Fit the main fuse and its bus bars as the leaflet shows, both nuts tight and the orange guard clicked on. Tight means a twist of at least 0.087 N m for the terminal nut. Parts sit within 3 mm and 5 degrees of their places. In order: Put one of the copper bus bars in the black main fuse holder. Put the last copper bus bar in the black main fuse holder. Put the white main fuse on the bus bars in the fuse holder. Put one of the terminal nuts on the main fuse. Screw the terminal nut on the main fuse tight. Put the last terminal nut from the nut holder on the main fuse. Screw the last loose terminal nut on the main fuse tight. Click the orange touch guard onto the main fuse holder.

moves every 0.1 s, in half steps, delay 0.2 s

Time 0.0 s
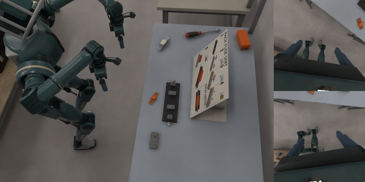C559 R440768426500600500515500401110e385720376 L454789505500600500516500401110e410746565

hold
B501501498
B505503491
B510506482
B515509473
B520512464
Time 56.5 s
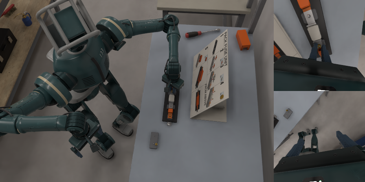C559 R430768347500600500437500422110e355720354 L522838447500600500422500562014e522783522

hold
hold
L500498500500504500500
L500500500500540500500
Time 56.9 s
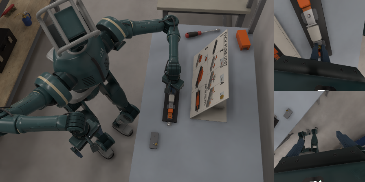C559 R430768347500600500437500422110e355720354 L522838446500600500422500562009e522783522

L500500500500586500500
L500500500500608500500
L500498500500612500500e502488499
L500498500500612500500
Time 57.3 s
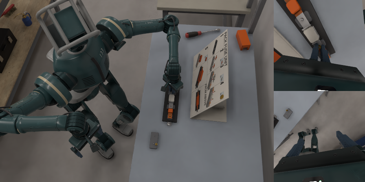C559 R430768348500600500437500422110e355720354 L522838447500600500456500590009e522782522

L500498500500614500500
L500498500500614500500
L500500500500612500500
L498500500500614500500
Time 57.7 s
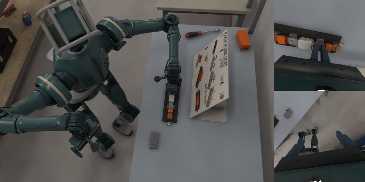C559 R430768347500600500437500422110e355720354 L522838447500600500540500592009e522781522

L498500500500616500500e502490500
L498500500500614500500
L498500500500614500500
L498500500500614502500
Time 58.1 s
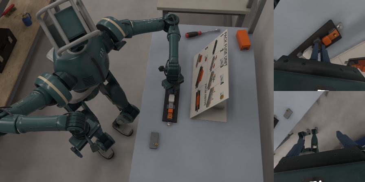C559 R430768348500600500437500422110e355720354 L522838447500600500596500529009e523779522

L498500500501614502500
L498500500500612500500
L498500500500612500500e501488502
L498500500500614500500
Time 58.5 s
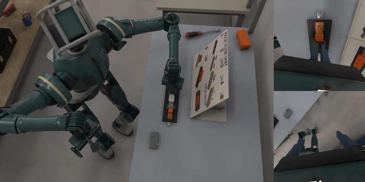C559 R430768348500600500437500422110e355720354 L522838447500600500584500445009e523779522

L500500500502614500500
L500500500502614500500
L500500500502614500500
L500500500502614500500
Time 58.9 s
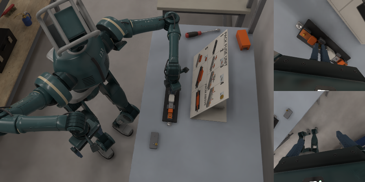C559 R430768348500600500437500422110e355720354 L522838447500600500512500401009e523777522

L500500500500614500500
L500500500500614500500
L500500500502610500500e502490500
L500500500502574500500
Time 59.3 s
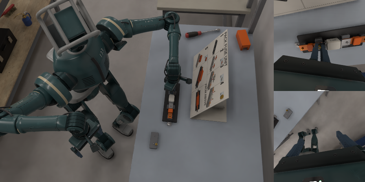C559 R430768347500600500437500422110e355720354 L522838447501600500431500427009e523777522

L500500500500530500500
L500500502500506500500
hold
L500500500500500500515
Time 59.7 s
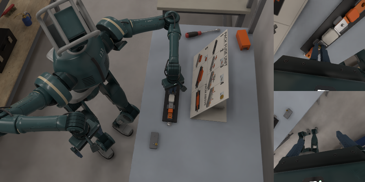C559 R430768347500600500437500422110e355720354 L522838446500600500407500464009e523776522

L500500500500500500505
hold
hold
L500498500
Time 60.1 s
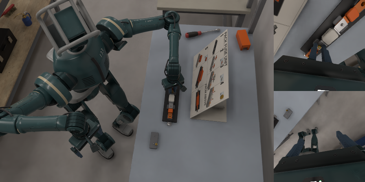C559 R430768348500600500437500422110e355720354 L522838447500600500407500464014e523776522

L500488500
L502478500500496500500
L502482500500460500500
L500494500500414500500
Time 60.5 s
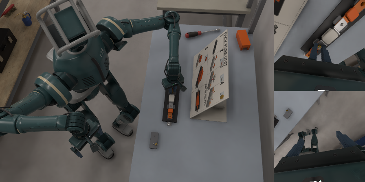C559 R430768347500600500437500422110e355720354 L522836447500600500407500464014e523775522

L498502500500394500500
L498502500500388500500
L498502500500386500500
L500502500500384500500e500500500
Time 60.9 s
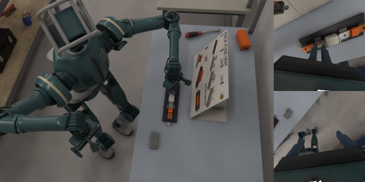C559 R430768347500600500437500422110e355720354 L522835447500600500447500415014e523776522

L500500500500386500500
L500500500500386500500
L500502500500386500500
L502500500500386500500
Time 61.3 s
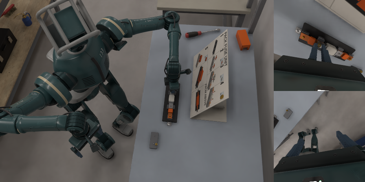C559 R430768347500600500437500422110e355720354 L522835447500600501531501405014e523777522

L500500500500386500500e500498498
L500500500500384498500
L500498500500386498500
L500500500498388500500
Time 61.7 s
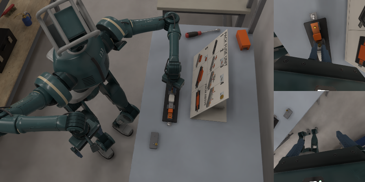C559 R430768347500600500437500422110e355720354 L522835447500600500593500463014e523777521

L500500498498386500500
L500500500500386500500
L500500500500386500500
L500500500500386500500e500500500
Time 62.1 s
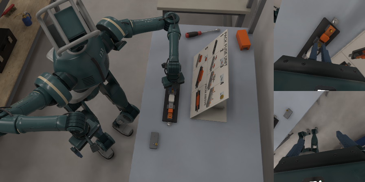C559 R430768348500600500437500422110e355720354 L522835447500600500588500548014e523779522

L498498500500388500500
L498498500500388500500
L500500500500386500500
L500502500500386500500
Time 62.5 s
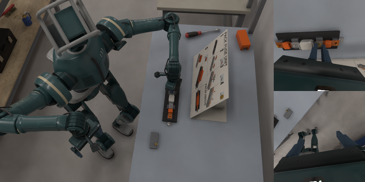C559 R430768347500600500437500422110e355720354 L522835447500600500521500598014e523779522

L500502500500386500500e500500500
L500500500500390500500
L500510500500426500500
L500522500500470500500
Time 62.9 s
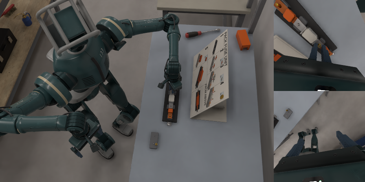C559 R430768347500600500437500422110e355720354 L522835446500600500439500579014e523780522

L500518500
L500506500500500500486
hold
hold
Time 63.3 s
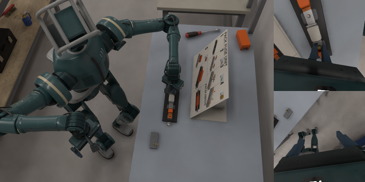C559 R430768347500600500437500422110e355720354 L522838446500600500422500562014e522782522

hold
L500498502500504500500
L500498502500540500500
L500498500500586500500
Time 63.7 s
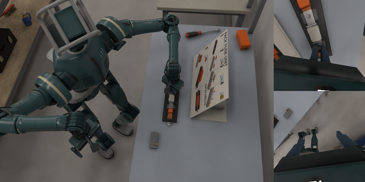C559 R430768347500600500437500422110e355720354 L522838446500600500422500563009e522782522

L500498500500608500500
L500498500500614500500
L500498500500614500500e502488499
L500498500500614500500
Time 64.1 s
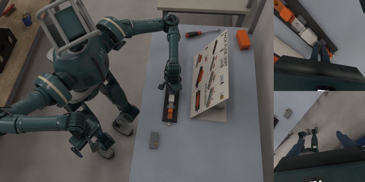C559 R430768348500600500437500422110e355720354 L522838447500600500475500597009e522781522

L500500500500612500500
L500500500500614500500
L500500500500614500500
L500500498500614500500
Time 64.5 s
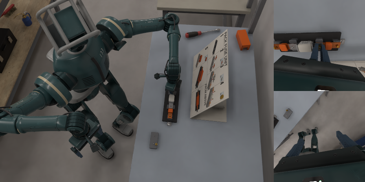C559 R430768348500600500437500422110e355720354 L522838447500600500559500581009e523780522

L500500498500614500500e502490499
L499500498500614500500
L499500498500612500500
L499500498500614502500
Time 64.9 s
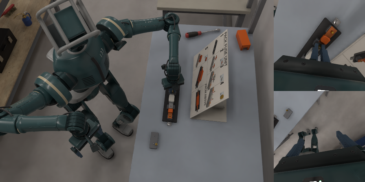C559 R430768348500600500437500422110e355720354 L522838447500600500600500507009e523778522

L499500496500614502500
L499500496500612502500
L499498496500614502500e502488500
L499498498500614500500
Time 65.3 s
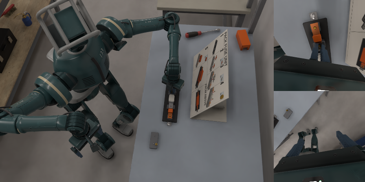C559 R430768348500600500437500422110e355720354 L522838447500600501570500428009e523778521

L499498498500614500500
L499498498500614502500
L499498498500614502500
L498498500500614502500
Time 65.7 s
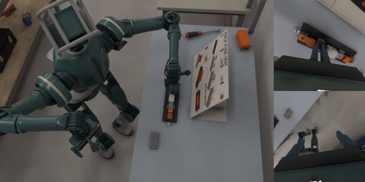C559 R430768348500600500437500422110e355720354 L522838447501600501490501400009e523776521

L500498500500614500500
L500498500500612500500e501490496
L500498500500574500500
L500498500500528500500
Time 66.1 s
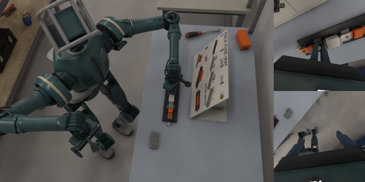C559 R430768347500600500437500422110e355720354 L522838446500600500412500452009e523775521

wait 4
L502496500
hold
hold
L502496500500500500514
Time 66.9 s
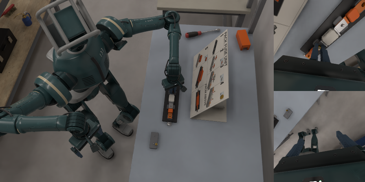C559 R430768347500600500437500422110e355720354 L522838446500600500407500464009e523775521

L502496500500500500505
hold
hold
L498496500
L496484501
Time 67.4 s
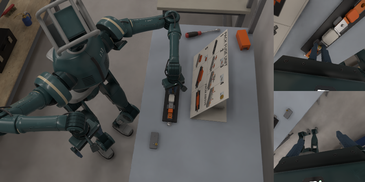C559 R430768348500600500437500422110e355720354 L522838446500600500407500464014e523775521

L496480499500482500500
L498490500500438500500
L500498498500402500500
L502502500500390500500
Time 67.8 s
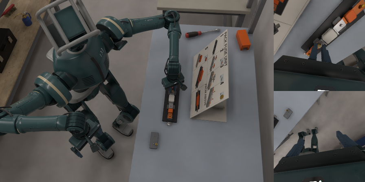C559 R430768348500600500437500422110e355720354 L522835446500600500412500452014e523774521

L500500500500386500500
L500500500500386500500e501498496
L500500500500388500500
L500500500500386500500
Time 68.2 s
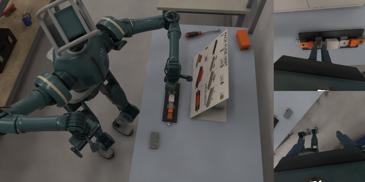C559 R430768348500600500437500422110e355720354 L522835446500600501488501401014e523775521

L498500500500386500500
L500500500500386500500
L500500500500386500500
L500500500500386500500e500500500
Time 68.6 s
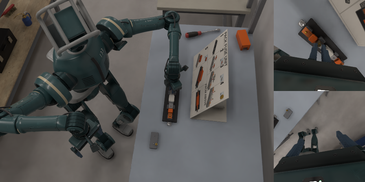C559 R430768348500600500437500422110e355720354 L522835446500600500560500420014e523776521

L500500498500386498500
L502500499500386498500
L500500500500388500500
L500500500498386500500
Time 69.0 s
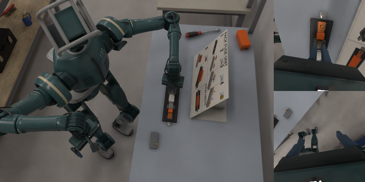C559 R430768347500600500437500422110e355720354 L522835446500600501600500495014e523777521

L500502500500386500500e500500502
L500500500500386500500
L500500500500386498500
L500500502500386500500
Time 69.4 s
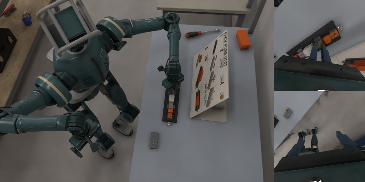C559 R430768348500600500437500422110e355720354 L522835446500600500568500573014e523777521

L500500500500386500500
L500500500500388500500
L500500500500386500500e500498498
L500500502500388500500
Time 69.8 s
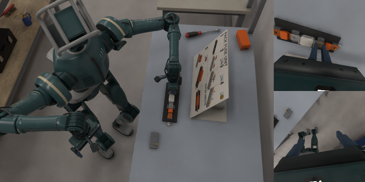C559 R430768348500600500437500422110e355720354 L522835446500600500488500599014e523779521

L500504502500406500500
L500518502500450500500
L500522500
L498512500500498500500
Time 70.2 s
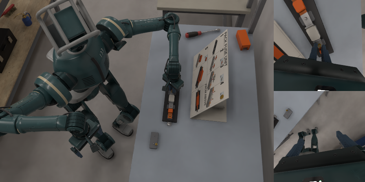C559 R430768348500600500437500422110e355720354 L522836446500600500424500564014e523780522

L498502500500500500486
hold
hold
hold
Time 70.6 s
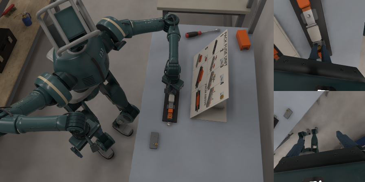C559 R430768347500600500437500422110e355720354 L522838446500600500422500563010e523780522

L500500500500518500500
L500500500500562500500
L500500500500600500500
L500500500500610500500
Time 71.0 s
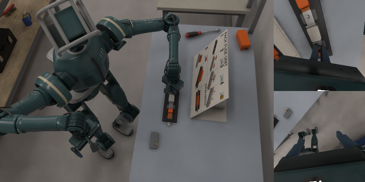C559 R430768347500600500437500422110e355720354 L522838446500600500431500572009e523780522

L500498500500612500500e502488500
L500498500500614500500
L500498498500614500500
L500498498500614500500
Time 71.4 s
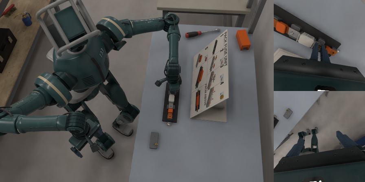C559 R430768348500600500437500422110e355720354 L522838447500600500508500600009e523779522

L500500498500614500500
L500500498500614500500
L500500498500614500500e502488500
L499500498500614500500
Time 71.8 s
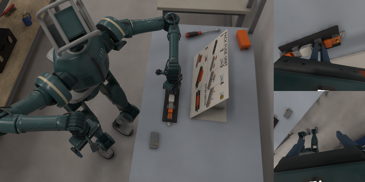C559 R430768348500600500437500422110e355720354 L522838447500600500581500559009e523778522

L499500498500614500500
L499500498500614502500
L497500497500612502500
L497500497500612502500
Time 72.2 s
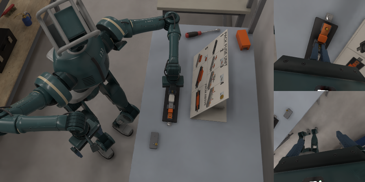C559 R430768348500600500437500422110e355720354 L522838447500600500597500475009e523777521

L497500497500616502500
L497500497500612502500e501494496
L496500499500614502500
L496500499500614500500
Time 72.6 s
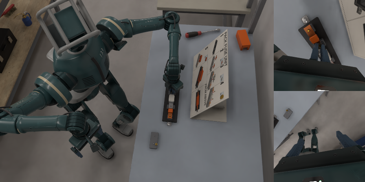C559 R430768348500600500437500422110e355720354 L522838447500600500544500410009e523776521

L496500501502606500500
L496500501501586502500
L496500501501570502500
L498500501502562500500e502490500
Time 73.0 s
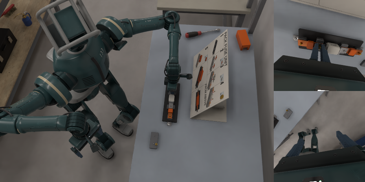C559 R430768347500600500437500422110e355720354 L522838447501600500465500406009e523776522

L498502501502552500500
L498502501502530500500
hold
hold
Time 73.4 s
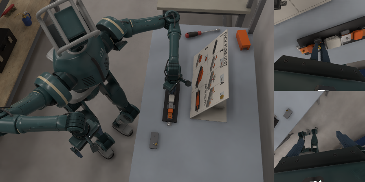C559 R430768347500600500437500422110e355720354 L522838446500600500430500428009e523774521

L498502501500500500514
L498502501500500500503
hold
L500500500
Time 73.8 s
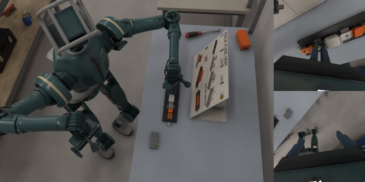C559 R430768347500600500437500422110e355720354 L522839447500600500429501430014e523774521

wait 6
L500502500
hold
hold
L502476500500486500500
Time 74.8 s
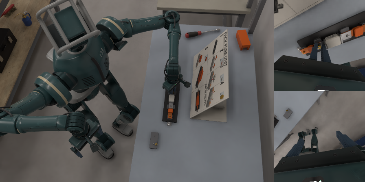C559 R430768347500600500437500422110e355720354 L522839447500600500429501430012e523775521

L500454498500468500500
L494452484500446500500
L487466468500428500509
L483482451500422500500
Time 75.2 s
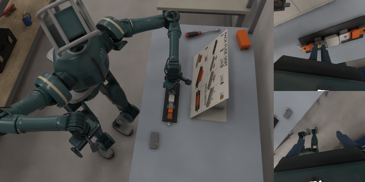C559 R430768348500600500437500422110e355720354 L522832446501600500442501418012e524772520

L480496438500418500500
L479502435500418500500
L479502435500418500500e505502435
L479502435498418500500e501500434
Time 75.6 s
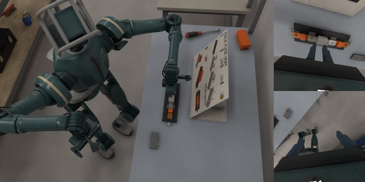C559 R430768347500600500437500422110e355720354 L518829435500600501499501400021e526773507

L479500433498416500500e498502432
L477498435500416500500e494500429
L475496434500418500500e492500432
L475496434498418500500e487506433
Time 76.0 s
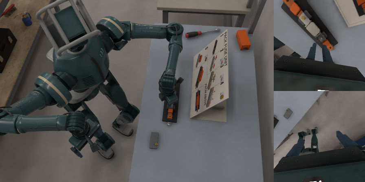C559 R430768348500600500437500422110e355720354 L513829420500600501559501419021e526773492

L478498437498418500500e485504435
L480500438498418500500
L480500436500418500500
L479498433500418500500
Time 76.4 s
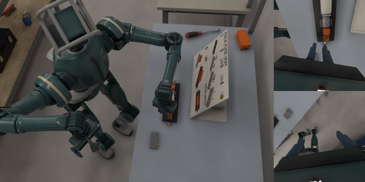C559 R430768348500600500437500422110e355721354 L508829406500600500595500469021e522774477

L479498433499418498500
L479498435499418498500
L476498437500418500500
L476500439500418500500
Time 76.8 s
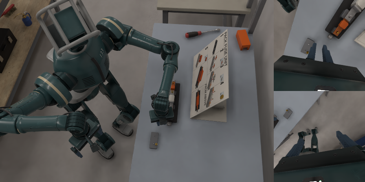C559 R430768348500600500437500422110e355720354 L503828391500600500595500532021e516774463

L477504441498420500500
L482516448498420500500
L487528460500420498500
L492534475500432498500
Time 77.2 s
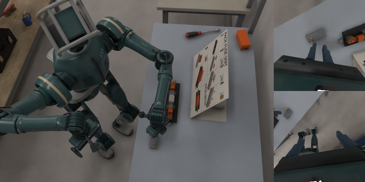C559 R430768347500600500437500422110e355720354 L498829377500600500558500581021e507775450

L495532486498448500500
L499520496498472500500
hold
hold
